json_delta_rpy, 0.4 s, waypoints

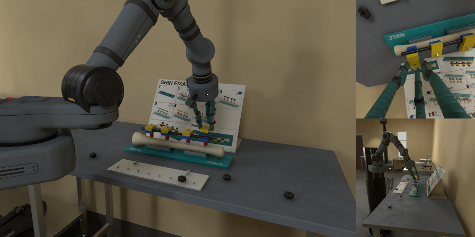R 644 156 992, 32 29 -90, -92 34 -21, 35. Base. Camera 109 -679 1273, 43 87 -26, 90 -44 2

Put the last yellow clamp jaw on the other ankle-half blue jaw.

{"arm": {"position": {"x": 0.1, "y": -0.3, "z": -7.7}, "rotation": {"roll": 0.3, "pitch": 0.0, "yaw": 0.2}, "grip": 0.20}}
